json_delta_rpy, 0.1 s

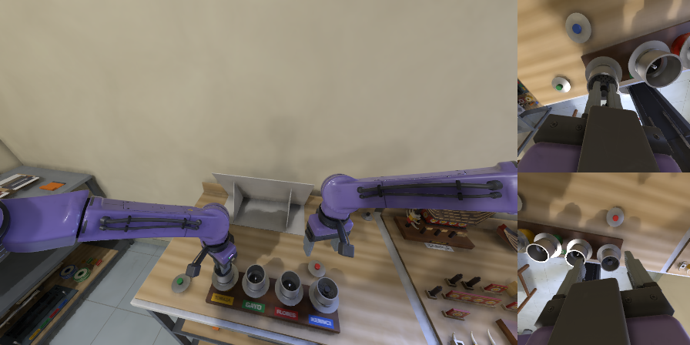R 391 -242 245, 0 0 -100, 0 -100 0, 74. L 433 44 160, 0 0 -100, -75 -66 0, 14. Base. Camera 137 -16 713, 80 -14 -58, -18 -98 0

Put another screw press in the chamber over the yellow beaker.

{"left": {"position": {"x": -0.4, "y": -0.2, "z": -1.7}, "grip": 0.00}}
